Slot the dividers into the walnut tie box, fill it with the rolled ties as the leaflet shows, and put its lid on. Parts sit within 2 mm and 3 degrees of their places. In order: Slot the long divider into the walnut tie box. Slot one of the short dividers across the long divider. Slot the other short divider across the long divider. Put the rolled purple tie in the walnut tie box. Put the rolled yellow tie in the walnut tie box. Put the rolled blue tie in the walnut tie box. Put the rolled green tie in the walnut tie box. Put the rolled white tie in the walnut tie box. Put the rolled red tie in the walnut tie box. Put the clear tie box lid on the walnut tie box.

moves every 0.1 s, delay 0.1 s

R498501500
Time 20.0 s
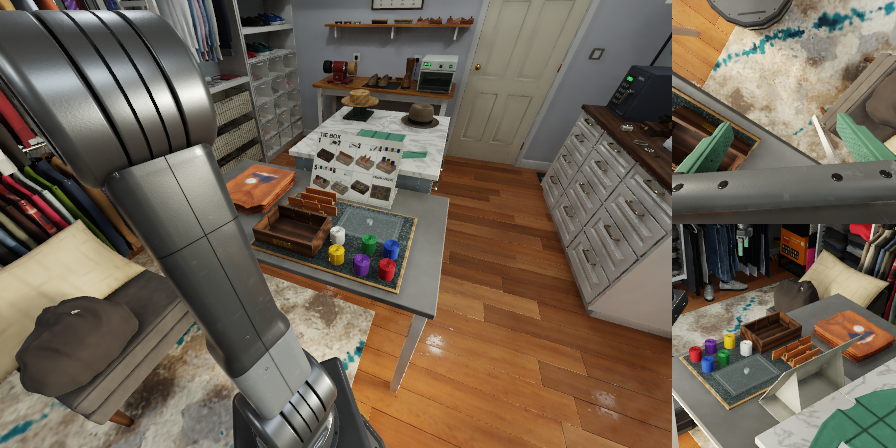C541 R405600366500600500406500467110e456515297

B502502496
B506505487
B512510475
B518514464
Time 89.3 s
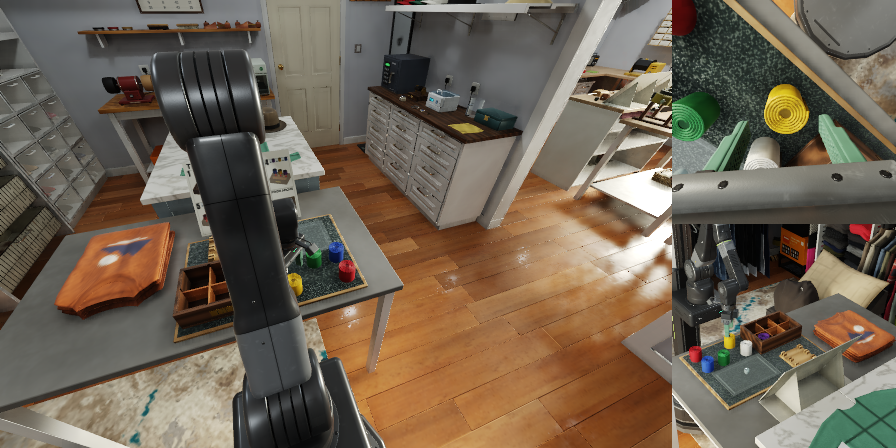C541 R467660376500600500456500410073e467523327

hold
R500508499
R500512499
R499517499
R499521499
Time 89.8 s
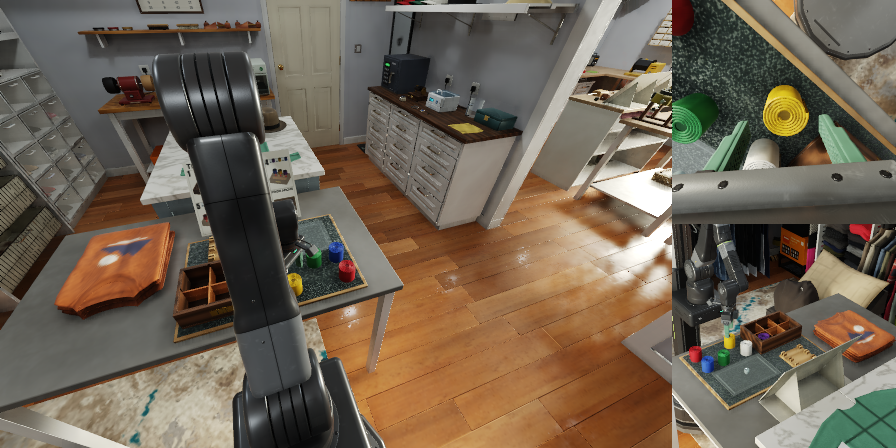C541 R467661376500600500456500410073e466524329

R500522499
R500521499
R500517499500499499500
R501513499
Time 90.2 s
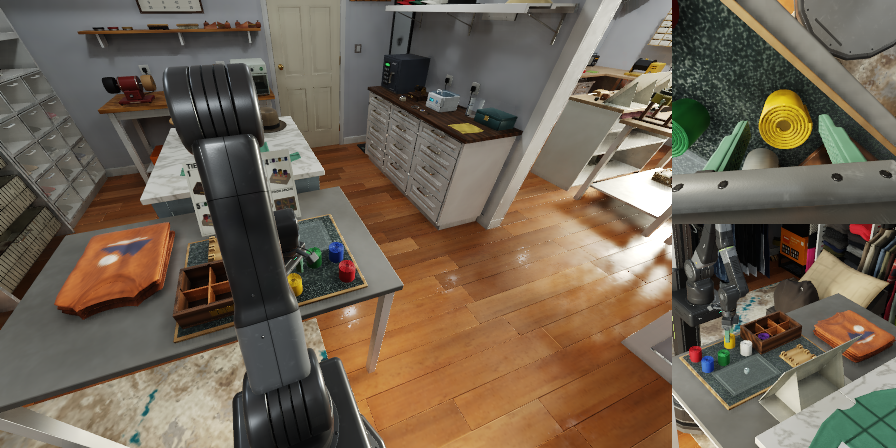C541 R467669376500600500456500410073e464528335

R501509498500500500500
hold
R500501499
hold
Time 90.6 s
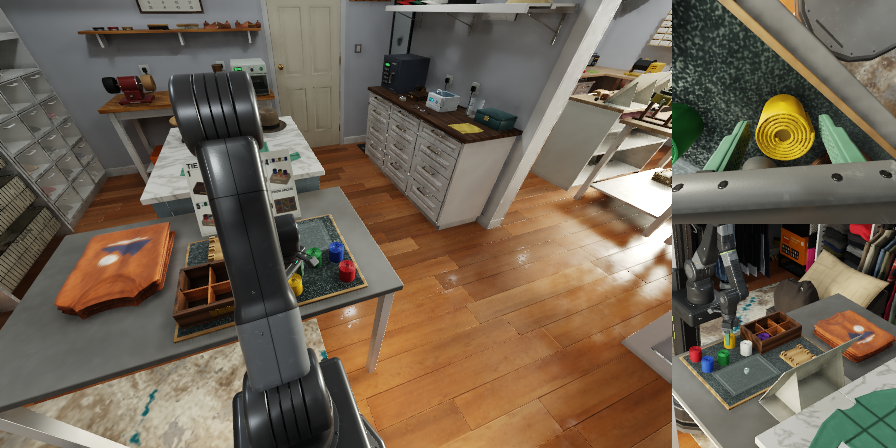C541 R467672376500600500456500410073e463530338

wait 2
R500500499
R500498499
R501497499
hold
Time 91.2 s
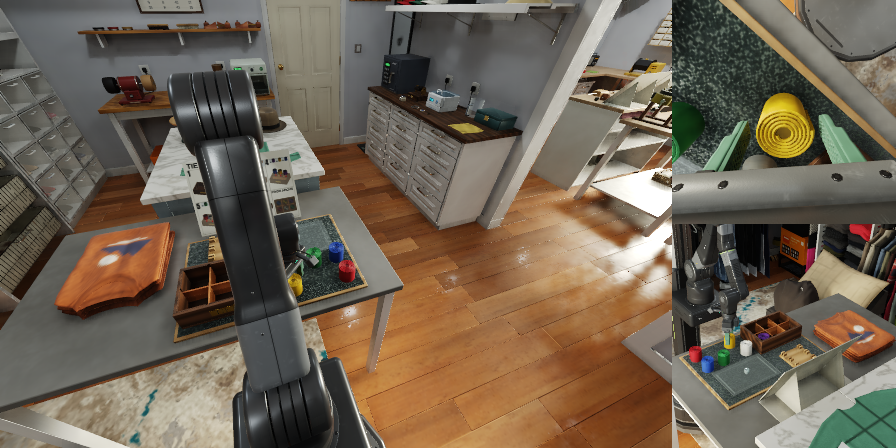C541 R467671376500600500456500410073e463530337

hold
R500501499500500500460
R500504498500500500460
R500504499500500500460
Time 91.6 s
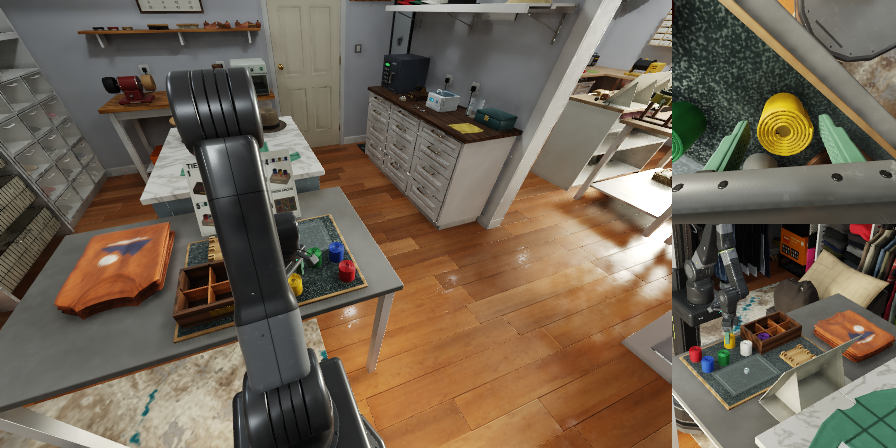C541 R467670376500600500456500410073e463529336

R500502499500500500500
R500504500500500500460
R500505500500500500490
R500505499500500500490
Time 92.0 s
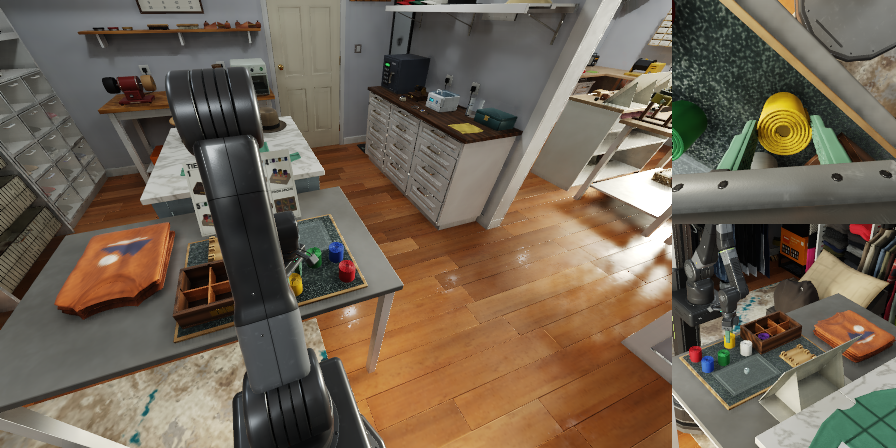C540 R467670376500600500456500410055e463529336

R500504499500500500490
hold
hold
hold
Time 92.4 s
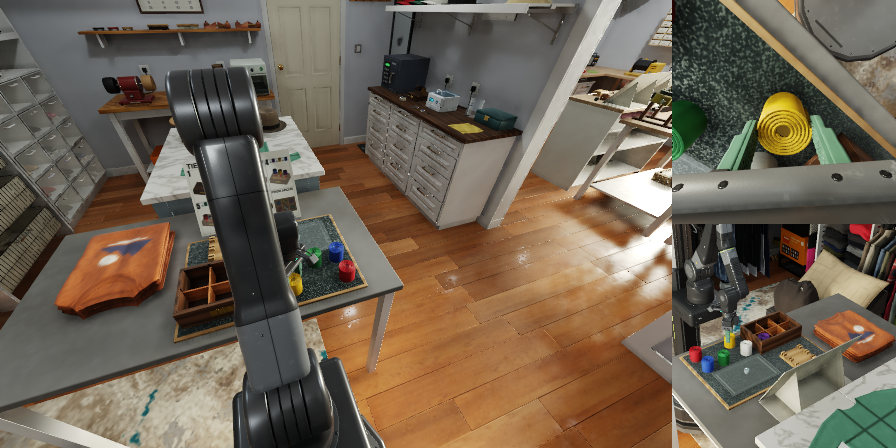C541 R467670376500600500456500410055e463529336

hold
hold
hold
hold
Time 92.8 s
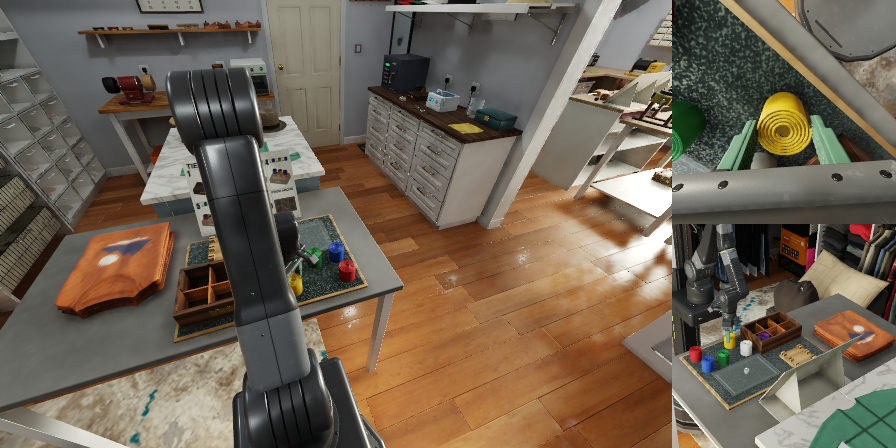C541 R467670376500600500456500410055e463529336

R501506499
R501508499
R500507499
hold
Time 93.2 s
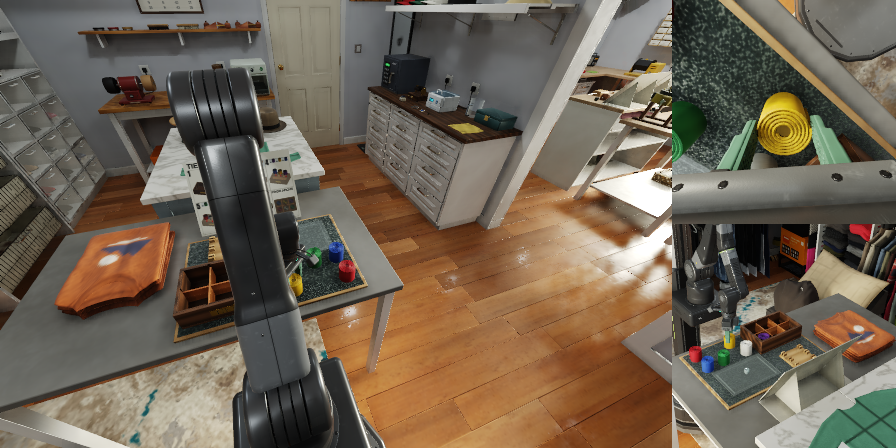C540 R467670376500600500456500410055e463529337

hold
R500505499
R500503499
R500497499
R500491499
R500486498
R500479499
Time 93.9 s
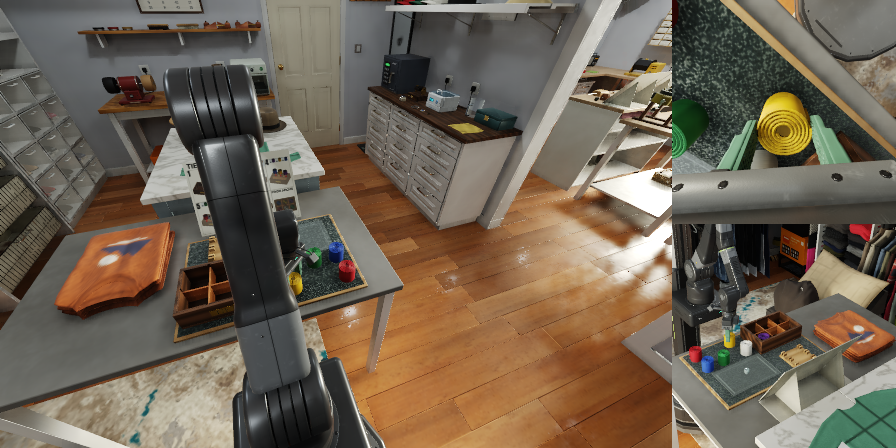C541 R467668376500600500456500410055e464528335

R500474499
R500471500
R494469501
R486471502
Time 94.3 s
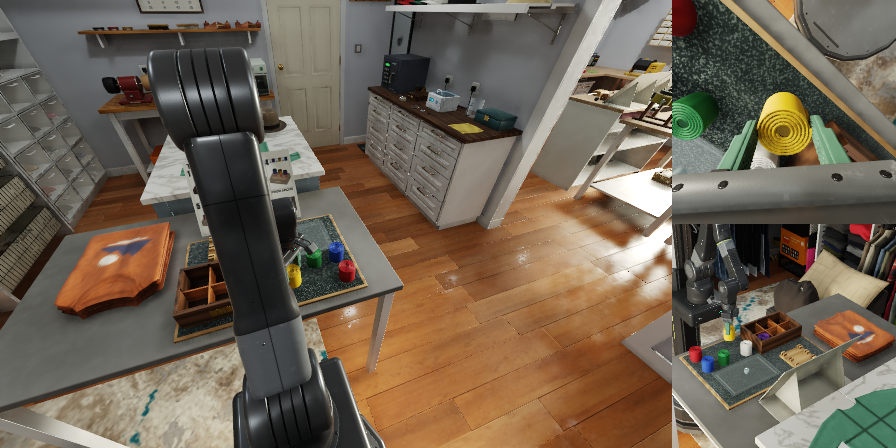C541 R467657376500600500456500410055e467522324

R475486502
R465497503
R461503504
R460504504
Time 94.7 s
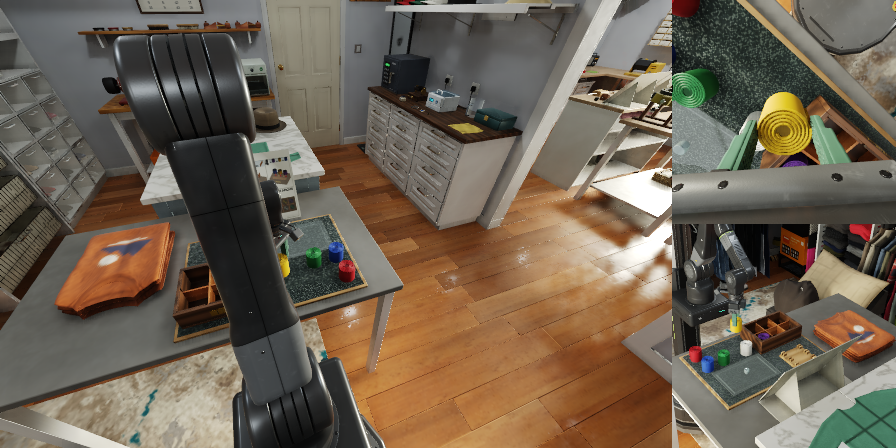C540 R456647377501600500456500410055e466520317

R460505504
R461505504
R461505504
R461504504
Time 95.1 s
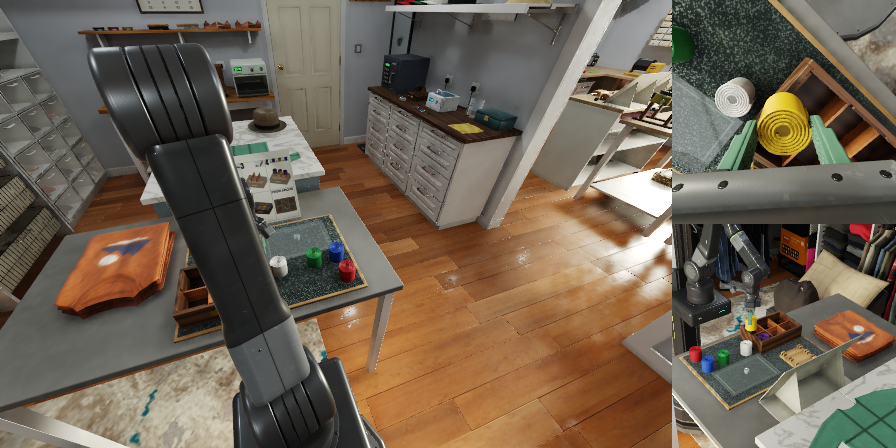C541 R439647379501600500456500410055e458522319

R462503503501500501500
R463503503
R463504503
R465503504
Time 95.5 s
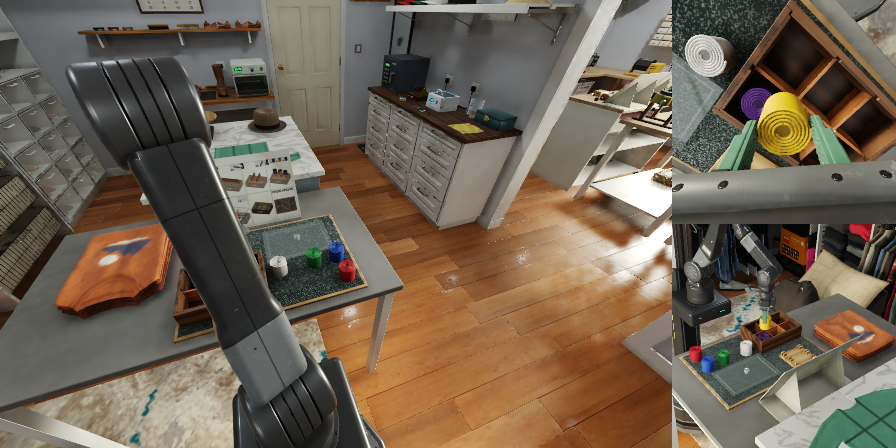C540 R423647381500600500456501410055e449525321

R475516502
R484524501
R493526499
R499522499
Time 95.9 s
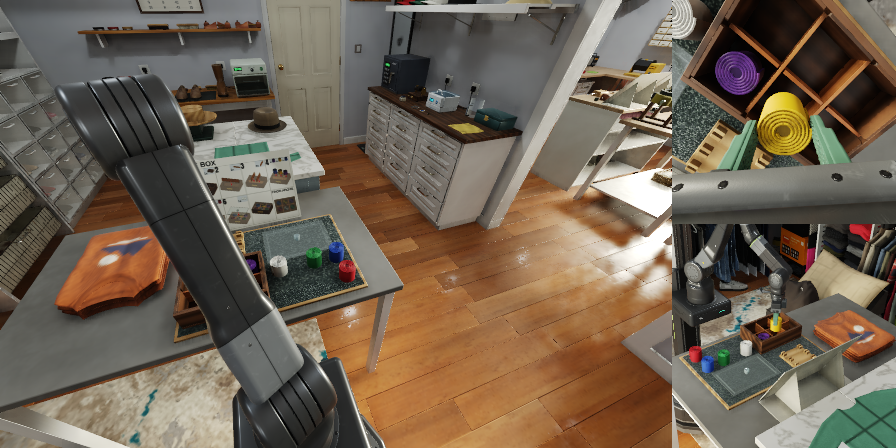C541 R410653382500600500456500410055e441530325

R501519499
R502515500
R502511500
R501506499
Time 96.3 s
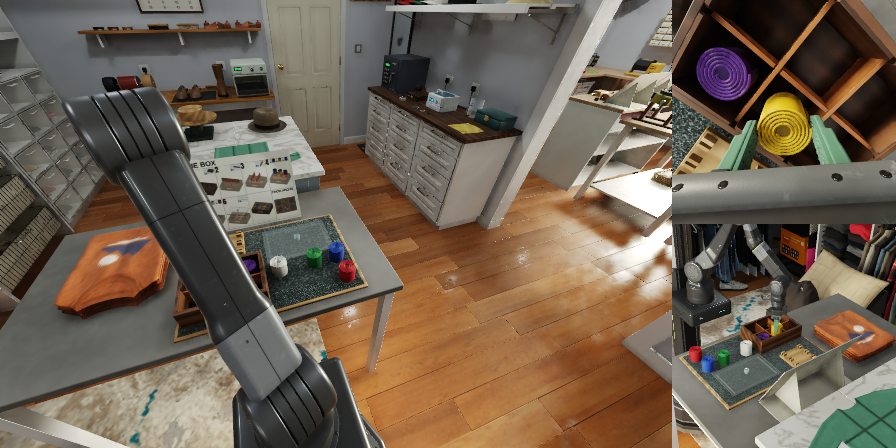C541 R409662382500600500456500410055e438534328

R500503499
hold
hold
hold
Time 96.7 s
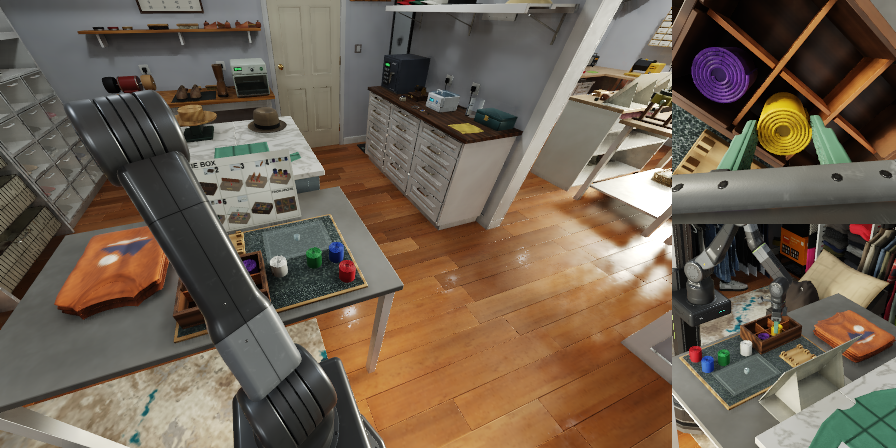C541 R409663382500600500456500410055e437535329

hold
R501500499
R502498499
R502497500
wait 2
R501502499
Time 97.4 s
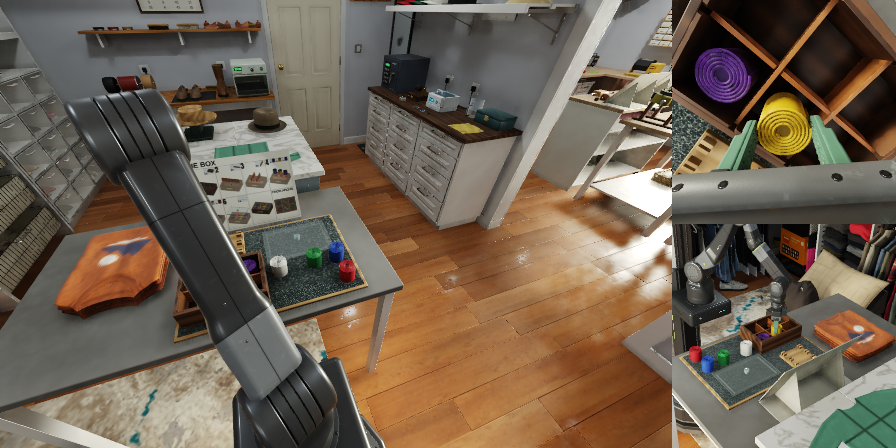C541 R409662382500600500456500410055e437534329

R501504499
R501507500
R501509500500501500500
R501510500
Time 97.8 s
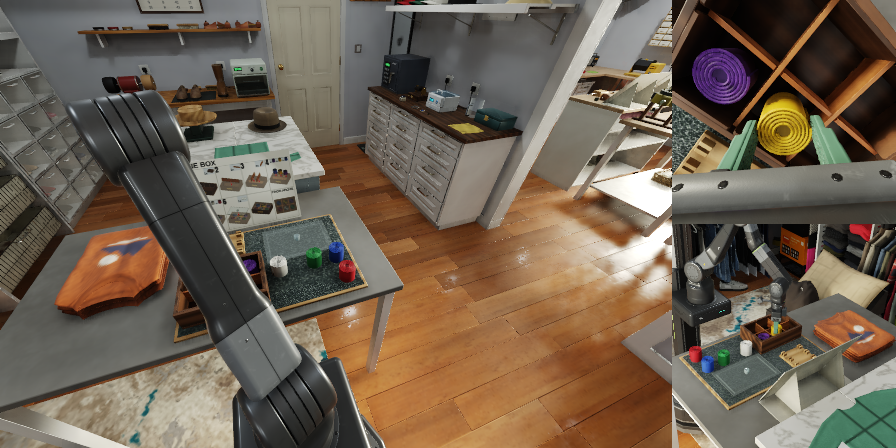C541 R409664382500600500456500410055e437535330

R501509500
R501506500
R501504499
R501503499
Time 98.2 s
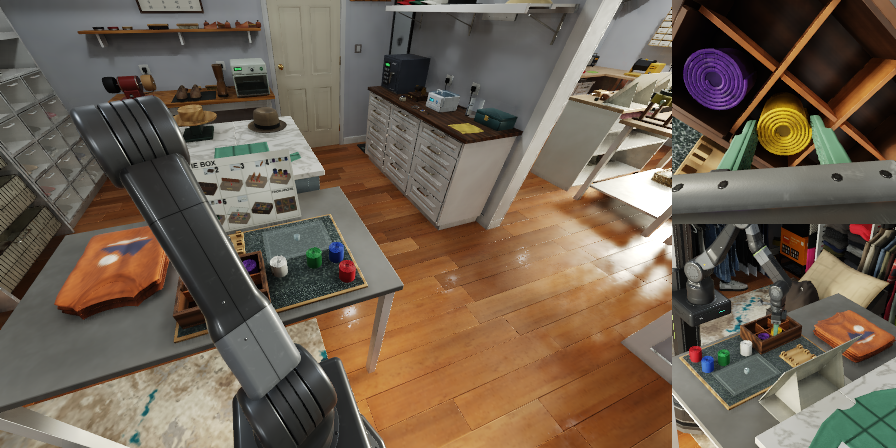C541 R409667382500600500456500410055e435537331

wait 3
R501500499500500500514
R501500499500500500506
hold
hold
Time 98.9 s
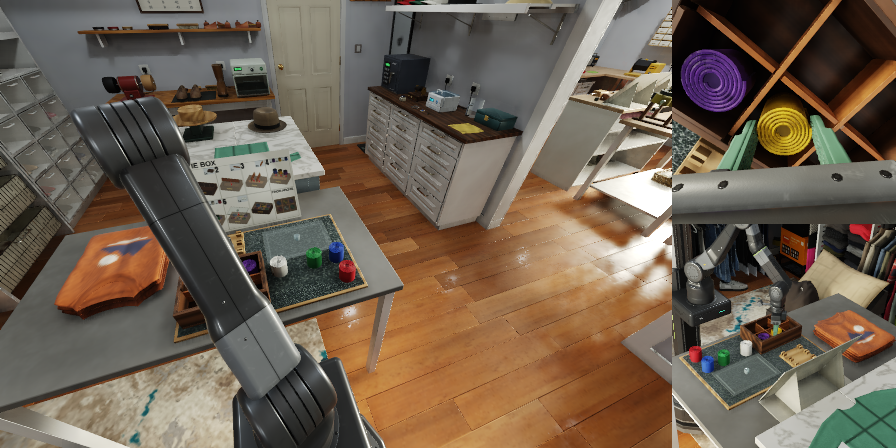C541 R409668382500600500456500410055e435537331

hold
hold
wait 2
R500499500
R501498500
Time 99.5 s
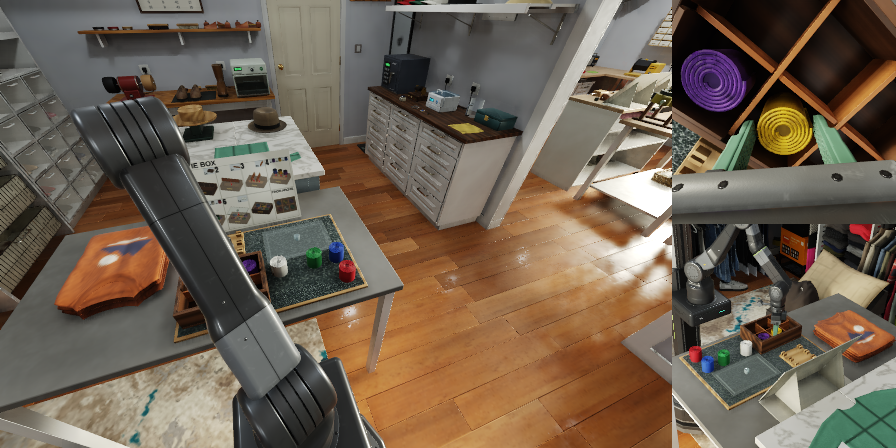C541 R409668382500600500456500410061e435537331

R501496500
R501494499
R501492499
R501490499
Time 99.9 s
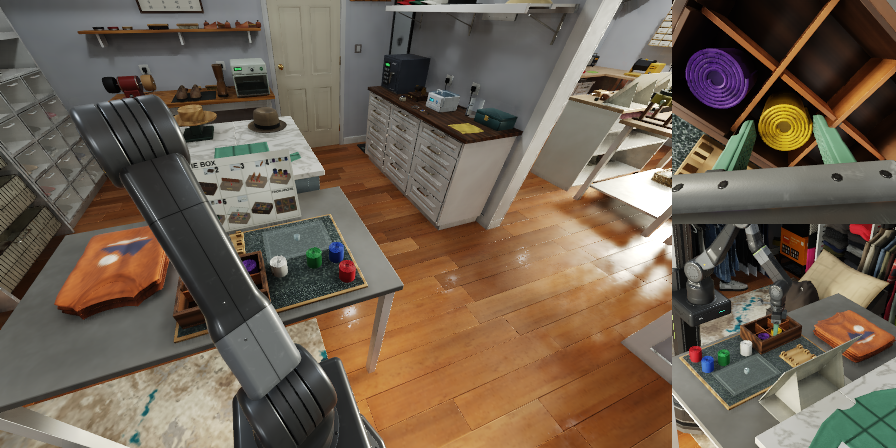C541 R409666382500600500456500410061e436536331

R500487500
R500485500
R503483500
R506481501
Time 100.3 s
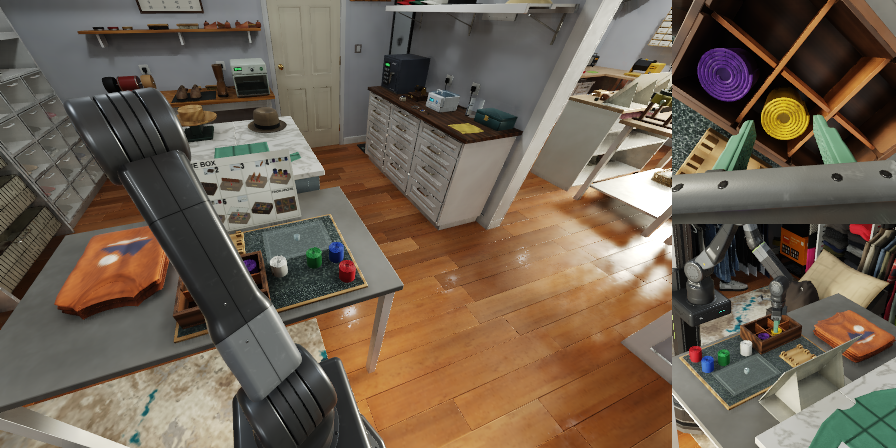C541 R409660382500600500456500410061e438533328

R513483503
R519487505
R524493508
R528498510
